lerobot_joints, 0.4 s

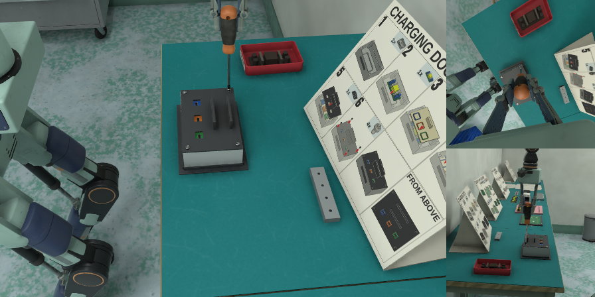R joints -3 21 5 98 -3 61 -72, 512 53 235, 1 -1 -100, 99 -17 1, 31. Torso joints 356. Base. Camera 435 -707 687, 6 67 -74, 100 -8 0
{"j1.pos": -2.7, "j2.pos": 21.2, "j3.pos": 4.9, "j4.pos": 98.0, "j5.pos": -2.8, "j6.pos": 60.6, "j7.pos": -71.7, "grip.pos": 22, "t1.pos": 355.9, "forward.pos": 0.0, "left.pos": 0.0, "turn_left.pos": 0.0}

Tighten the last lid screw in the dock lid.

{"j1.pos": -10.0, "j2.pos": 22.1, "j3.pos": -4.6, "j4.pos": 97.2, "j5.pos": 1.6, "j6.pos": 60.7, "j7.pos": -20.5, "grip.pos": 0, "t1.pos": 355.7, "forward.pos": 0.1, "left.pos": 0.0, "turn_left.pos": 0.0}
